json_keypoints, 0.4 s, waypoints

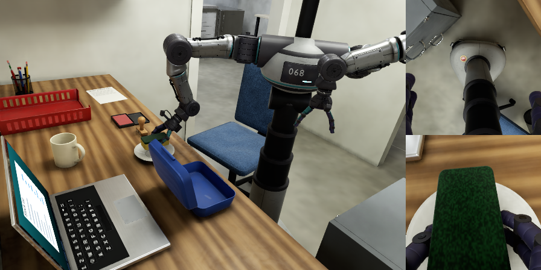R 174 -454 802, 52 -56 -64, -74 -68 0, 44, tips 0 -31 96, 8 24 97, -8 24 97. L 260 52 986, 0 0 -100, 0 -100 0, 83, tips 0 50 96, 8 -49 97, -8 -49 97. Camera 1062 -138 1341, -87 -14 -48, -20 98 7
{"right": {"points": [111.3, -386.7, 879.6, 197.3, -432.4, 802.5, 150.2, -475.8, 802.3], "thumb": [0.0, -31.2, 96.2], "index": [7.6, 24.2, 97.3], "middle": [-7.6, 24.1, 96.8]}, "left": {"points": [260.5, 51.7, 1106.4, 260.5, 0.1, 986.4, 260.5, 103.3, 986.4], "thumb": [0.0, 50.0, 96.0], "index": [7.6, -49.3, 96.7], "middle": [-7.6, -49.3, 96.7]}}

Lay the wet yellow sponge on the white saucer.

{"right": {"points": [111.3, -386.5, 871.1, 191.7, -437.4, 794.0, 155.7, -470.5, 793.8], "thumb": [0.0, -25.3, 96.1], "index": [7.6, 19.9, 96.2], "middle": [-7.6, 19.8, 96.3]}, "left": {"points": [260.5, 51.9, 1106.4, 260.4, 0.3, 986.4, 260.5, 103.5, 986.4]}}
